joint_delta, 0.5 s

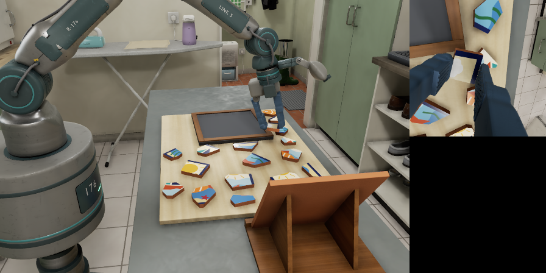R joints -17 43 84 -10 39 122, 702 177 937, 26 -4 -96, 96 -13 26, 35. Torso joints 178. Base. Camera 599 -777 1355, -11 89 -44, 99 12 -2

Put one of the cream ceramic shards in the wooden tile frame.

R378500501519497456497 B500500500
